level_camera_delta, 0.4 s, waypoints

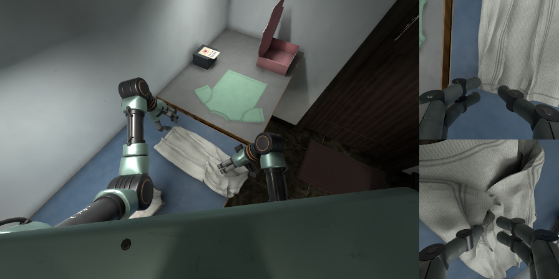R 65 654 241, -53 85 1, -68 -42 -60, 18, tips 0 -18 145, 12 18 146, -12 17 147. L -173 607 423, 30 95 10, -48 24 -84, 22, tips 0 20 146, 12 -19 147, -12 -19 147. Base. Camera 1476, 0 87 49, 100 0 0

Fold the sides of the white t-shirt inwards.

R503502502500500500484t500507500i500494500m500493500 L500500500t500499500i500500500m500500500 B500500500
